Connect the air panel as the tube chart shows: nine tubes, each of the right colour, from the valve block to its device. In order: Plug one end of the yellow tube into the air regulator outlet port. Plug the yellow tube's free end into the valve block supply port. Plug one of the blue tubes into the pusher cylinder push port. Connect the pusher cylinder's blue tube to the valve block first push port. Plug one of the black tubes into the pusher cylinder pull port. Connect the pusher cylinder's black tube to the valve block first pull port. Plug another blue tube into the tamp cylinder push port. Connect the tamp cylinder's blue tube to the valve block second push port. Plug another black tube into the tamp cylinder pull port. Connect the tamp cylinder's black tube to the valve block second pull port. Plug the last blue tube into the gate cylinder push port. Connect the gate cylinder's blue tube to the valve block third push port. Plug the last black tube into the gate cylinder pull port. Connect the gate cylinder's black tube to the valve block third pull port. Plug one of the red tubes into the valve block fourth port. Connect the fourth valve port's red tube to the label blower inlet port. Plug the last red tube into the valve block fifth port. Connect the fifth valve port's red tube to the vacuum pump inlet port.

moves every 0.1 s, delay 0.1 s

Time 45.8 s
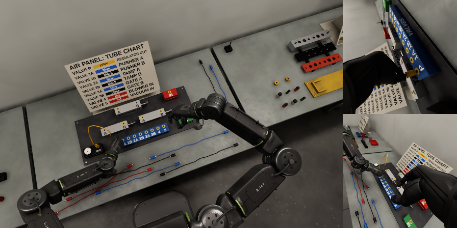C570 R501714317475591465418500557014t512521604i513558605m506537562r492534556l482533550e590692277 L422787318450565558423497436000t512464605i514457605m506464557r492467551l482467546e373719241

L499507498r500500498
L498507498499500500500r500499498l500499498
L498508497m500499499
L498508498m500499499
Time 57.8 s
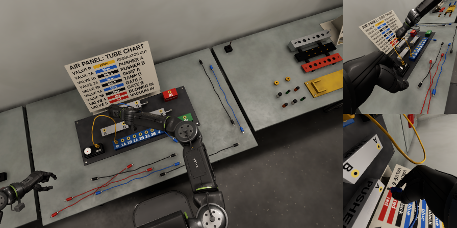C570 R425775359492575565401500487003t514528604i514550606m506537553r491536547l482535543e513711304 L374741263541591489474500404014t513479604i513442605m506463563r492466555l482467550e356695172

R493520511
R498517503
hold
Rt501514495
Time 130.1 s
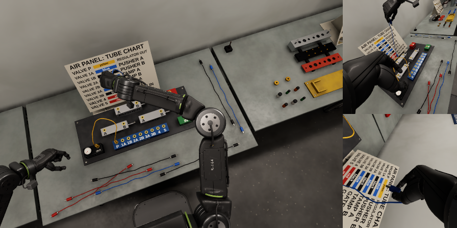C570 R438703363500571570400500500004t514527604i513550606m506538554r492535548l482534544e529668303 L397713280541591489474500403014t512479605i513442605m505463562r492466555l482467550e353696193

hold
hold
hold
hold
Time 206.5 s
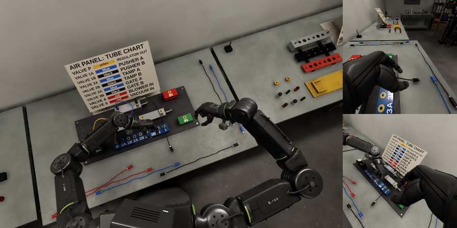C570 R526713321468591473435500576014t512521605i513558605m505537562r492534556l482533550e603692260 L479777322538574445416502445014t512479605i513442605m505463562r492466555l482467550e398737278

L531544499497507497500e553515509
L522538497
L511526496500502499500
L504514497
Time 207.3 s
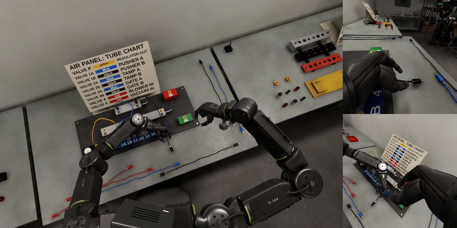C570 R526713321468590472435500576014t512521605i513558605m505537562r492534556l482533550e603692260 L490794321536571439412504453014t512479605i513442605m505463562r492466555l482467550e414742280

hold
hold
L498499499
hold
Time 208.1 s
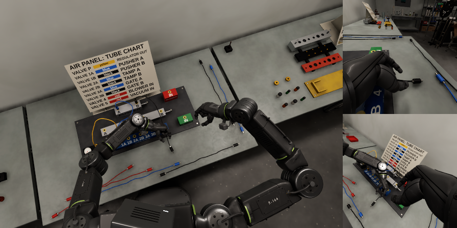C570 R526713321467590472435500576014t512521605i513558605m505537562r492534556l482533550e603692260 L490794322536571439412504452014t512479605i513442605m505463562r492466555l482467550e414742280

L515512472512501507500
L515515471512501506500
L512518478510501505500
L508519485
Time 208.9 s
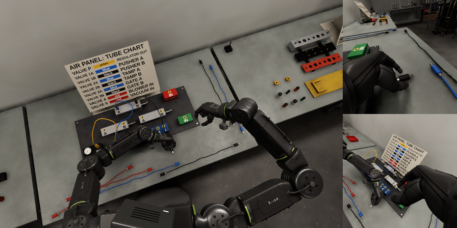C570 R526713321467590472435500576014t512521605i513558605m505537562r492534556l482533550e603692260 L496804311528583451411503455014t512479605i513442605m505463562r492466555l482467550e411746276

hold
Lt500496500i500503500
Lt500494500i500505500
Li500506500
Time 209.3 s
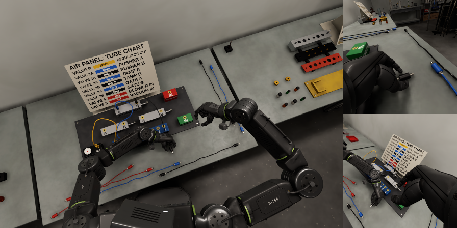C570 R526713321467590472435500576014t512521605i513558605m505537562r492534556l482533550e603692260 L496805311528583451411503455012t513478605i513443606m505463562r492466555l482467550e411746275

Lt499495500i500506500
Lt499495500i501506500
Li501506500
Lt499495498i501506498
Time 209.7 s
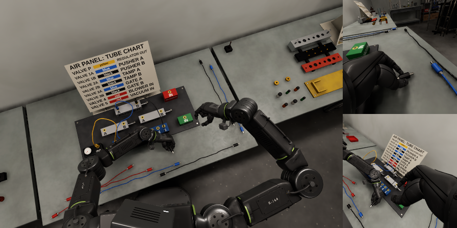C570 R526713321467590472435500576014t512521605i513558605m505537562r492534556l482533550e603692260 L496805311528583451411503455005t514474605i513449606m505463562r492466555l482467550e411746275

Lt500488496i502513496m500500498r500500498l501500498
Lt500482494i503518493m500500497
Lr500500497
Lt500483495i502516494m500500497l501500498
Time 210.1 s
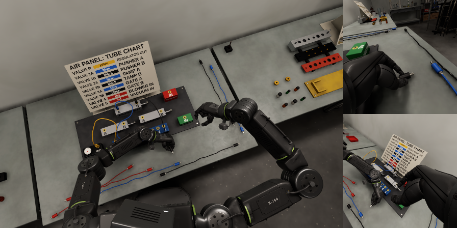C570 R526713321467590472435500576014t512521605i513558605m505537562r492534556l482533550e603692260 L496805311528583451411503455003t514473605i513451606m505463561r492466554l482467549e411746275

Lt501482494i503517493m500500497r500500498
Lr500500498l501500498
Lm500500497r500500498l500500498
Lt500485495i501515494r500500498
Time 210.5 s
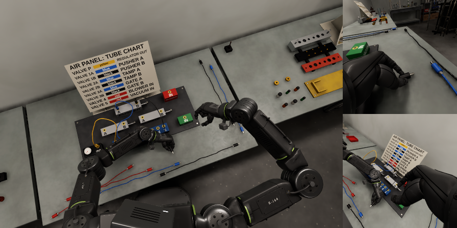C570 R526713321467590472435500576014t512521605i513558605m505537562r492534556l482533550e603692260 L496805311528583451411503455003t514473605i516451606m505463557r492466552l483467547e411746275

Lt500483494i500516493m500500498r500500498l500500498
Lt501482494i501517493m500500498r500500498
Lr500499498l500499498
Lm500499498
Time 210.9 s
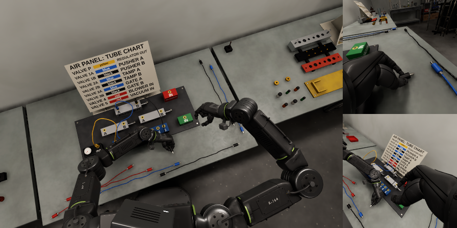C570 R526713321467590472435500576014t512521605i513558605m505537562r492534556l482533550e603692260 L496805311528583451411503455003t514473605i516451606m506463554r492467549l482467545e411746275

Lt500484495i498515494
Lt500482494i497516493r499499499l500499499
hold
hold
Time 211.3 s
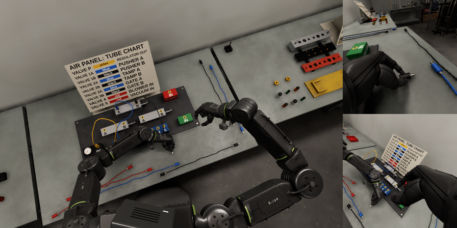C570 R526713321467590472435500576014t512521605i513558605m505537562r492534556l482533550e603692260 L496805311528583451411503455003t513473605i513451606m506462553r492465548l482466543e411746275

Lt501482494r500499499
Lt501484494i503515494r500499500
Lt500491497i501507497m500501504r500500502l500500502
Lt499501499i500497499m500501508r500501503l501501506
Lt499505500i499493500m500501506r500501505l500501504
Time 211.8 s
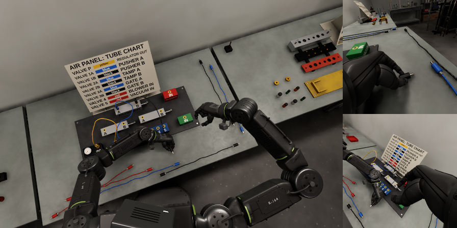C570 R526713321467590472435500576014t512521605i513558605m505537562r492534556l482533550e603692260 L496805311528583451411503455004t514473605i514451606m506463553r491464548l482465543e411746275

Li499493500
Lt498505500m500500502l500500501
Lt498505500i499498500r500500502l500500501
hold
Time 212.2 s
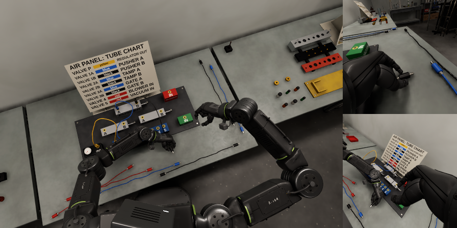C570 R526713321467590472435500576014t512521605i513558605m505537562r492534556l482533550e603692260 L496805311528583451411503454009t514476604i513443606m506464559r491466552l482466547e411746275

L499501499t498504500i500501500m500500502r500500502l500500501
L500502498l500500501
L500503498t499497501i501506500r500501502l501501502
Li501506500
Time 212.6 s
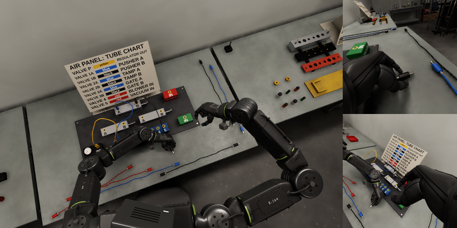C570 R526713321467590473435500576014t512521605i513558605m505537562r492534556l482533550e603692260 L496805311528583451411503454012t513478604i512444606m506464562r492466554l482467549e411746275

Li501506500
Lt498495500i500506500
Lt498494500i501506500
Li500503500
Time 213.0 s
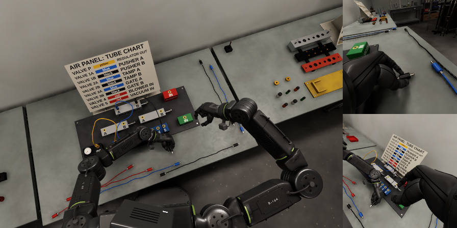C570 R526713321468590472435500576014t512521605i513558605m505537562r492534556l482533550e603692260 L496805311528583451411503454006t515475605i513450606m506464562r492467556l482468550e412746276

Lt498492498i501508498r500500499
Lt498485495i502515495m500500498r500500498l500500498
Lt499480493i503520492m500500497r500500497
Ll501500498
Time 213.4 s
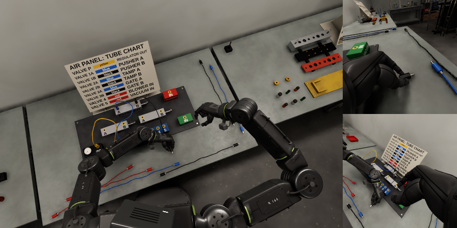C570 R526713321467590472435500576014t512521605i513558605m505537562r492534556l482533550e603692260 L496805311528583451411503454004t515474605i513451606m506464562r492467555l482468550e412746276

Lm500500497r500500497l501500498
Lm500500497
hold
Lm500500497r500500498l500500498
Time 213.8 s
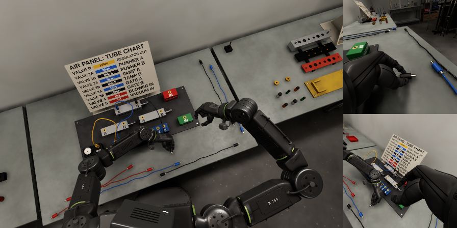C570 R526713321467590472435500576014t512521605i513558605m505537562r492534556l482533550e603692260 L496805311528583451411503454003t515473605i520452607m506464558r492467552l483467547e412746276

hold
hold
Lm500500498r500500498l500499498
hold
hold
Lm500499499r500499499l500499499
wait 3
Lr500499499l500499499
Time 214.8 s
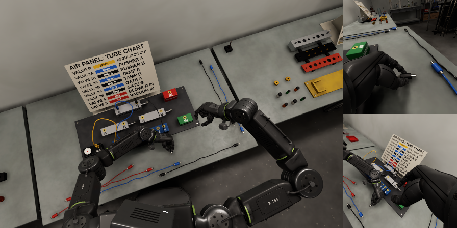C570 R526713321467590472435500576014t512521605i513558605m505537562r492534556l482533550e603692260 L496805311528583451411503454003t515473605i520452607m506463553r491464547l482465543e412746276

hold
hold
hold
Lr499499500
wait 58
L499500498
L499496498
L499491499e495494503
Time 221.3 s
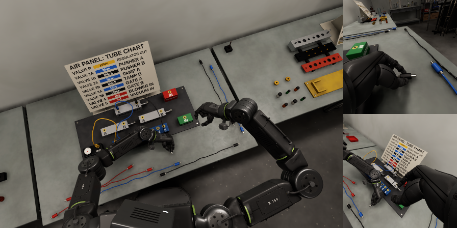C570 R526713321467590472435500576014t512521605i513558605m505537562r492534556l482533550e603692260 L496805311528583451411503455003t514473605i520452607m506463553r491464547l482465543e411746275

L499487499
L498489499t502487496i496513495r500499499
L499493499t503491498i495509497
Lr500500501l500501501
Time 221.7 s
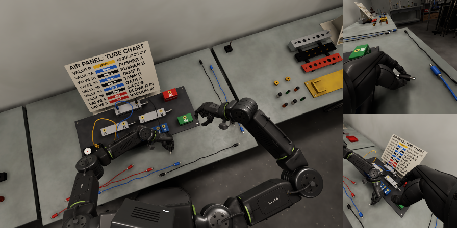C570 R526713321467590472435500576014t512521605i513558605m505537562r492534556l482533550e603692260 L496802311528583452411503454003t510473605i518452607m506463553r491464547l482465543e409744276

Li499511496m500500501
Lt502489497
hold
hold
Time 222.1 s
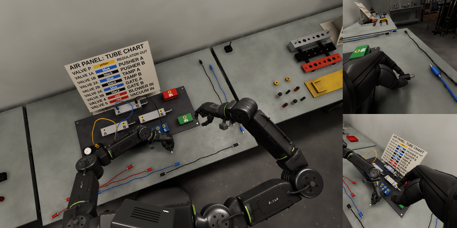C570 R526713321467590472435500576014t512521605i513558605m505537562r492534556l482533550e603692260 L496802311528583451411503454004t512474605i513452606m506463554r491464548l482466544e409744277

L498502496
L497505494
L497507493
L497507495t501489497m500500501r500500501l500500501
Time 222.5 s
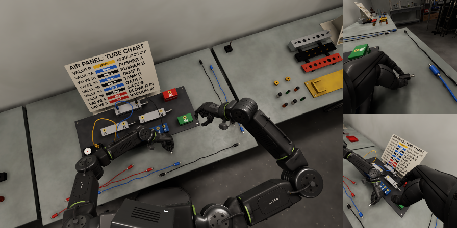C570 R526713321467590472435500576014t512521605i513558605m505537562r492534556l482533550e603692260 L495803310528583451411503455004t512474605i513452606m506463554r491464548l482466544e409745276

L498505497t501493498i501506498m500500502
Lt501499499i500498499m500499503r500503503l501502503
Lt500504499i499492499m500500504r500501503l501501503
Li499492499r500501506
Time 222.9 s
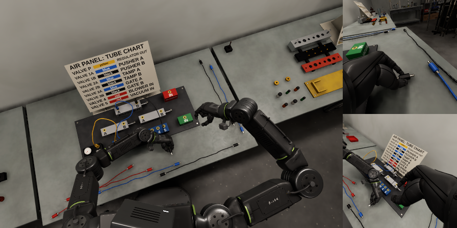C570 R526713321467590472435500576014t512521605i513558605m505537562r492534556l482533550e603692260 L495805310528583451411503454007t513475605i513449606m506462557r491466551l482467546e409746275

Lt500505500i499492499m499500503l500500502
Lt500502500i500497500
Lm500500502l500500501
L499499499499500500500l500500501
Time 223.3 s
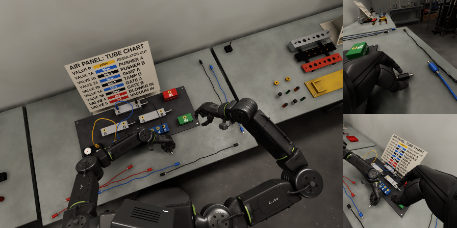C570 R526713321467590472435500576014t512521605i513558605m505537562r492534556l482533550e603692260 L495805310528583451411503454014t512479604i513442605m505462560r491466555l482467548e409746275

L498500500496501498500l500500501
L498501500492503496500m500500501l500500501
L498502500489504494500
L498502500488504494500l501500501
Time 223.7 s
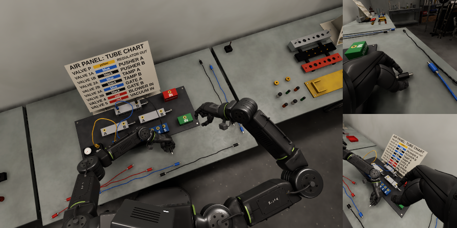C570 R526713321468590472435500576014t512521605i513558605m505537562r492534556l482533550e603692260 L495805310529578445410503456013t512479604i513443605m506463561r491466555l482467549e412747275

L498501499491503495500m500501501
hold
hold
hold
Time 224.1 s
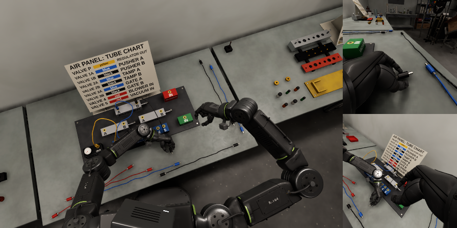C570 R526713321467590472435500576014t512521605i513558605m505537562r492534556l482533550e603692260 L495805310531572438409504459013t513479604i513443605m506463562r491466555l482467550e416747276

hold
hold
hold
L501501499t500497499i500503499
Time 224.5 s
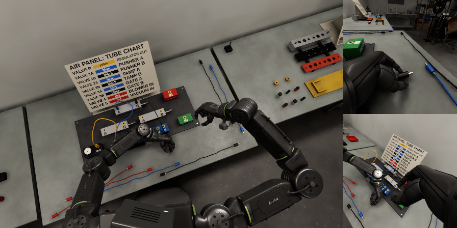C570 R526713321467590472435500576014t512521605i513558605m505537562r492534556l482533550e603692260 L494805310531572438409504459013t513479604i513443605m506464562r491466555l482467550e416747276

L503502499t501492498i501508498m500500498r500500498l500500499
L503502499t501488497i502512497m500500497l500500498
Lt501487497i502512497r500500497
Lt500492498i501508498m500500497l501500498
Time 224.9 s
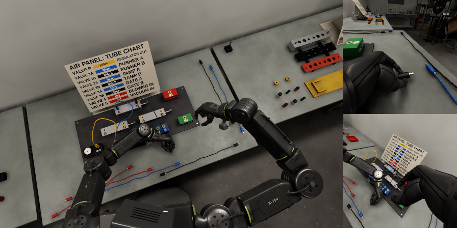C570 R526713321467590472435500576014t512521605i513558605m505537562r492534556l482533550e603692260 L495806310531572438409504459003t514473603i514449604m506464560r492466554l482467548e417747276

Lt499493498i500506498m500500497r500500498l501500498
Lt500492498i501508498r500500498
Lt499490497i501510497m500500497r500500498l500500498
L499500499t500489497i502511497r500500498l500500498
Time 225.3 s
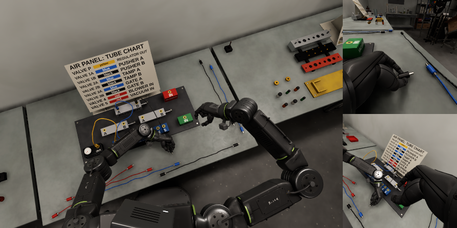C570 R526713321467590472435500576014t512521605i513558605m505537562r492534556l482533550e603692260 L495806310531572438409504459003t514472603i514449604m506463556r492466551l483467546e417747276

Lt500488496m500500498r500500498
Li502512496m500500498r500500498l500499498
Lr500499498
L498492499501500501500
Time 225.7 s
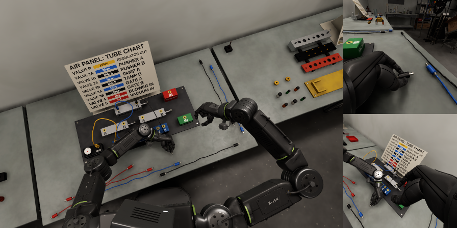C570 R526713321467590472435500576014t512521605i513558605m505537562r492534556l482533550e603692260 L495806310531572438409504459003t515472603i514450605m506463554r492466549l482466544e417747276

L496479499503499502500m500499499l500499499
L488467501509498505500t500490497i501510496r500499499
L478463502517496509500t500488497i501511496e449476505
L469466503524495512500t500487496i501512495
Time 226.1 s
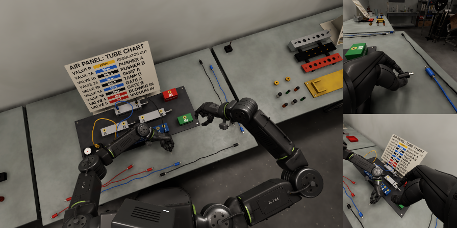C570 R526713321467590472435500576014t512521605i513558605m505537562r492534556l482533550e603692260 L492798311528579446410502457003t514472604i513450604m506462553r492465548l482465543e407744277

L464471503527495514500i502512496r500499499
L463477503528495515500
L464481503528495515500
L466484503527495516500
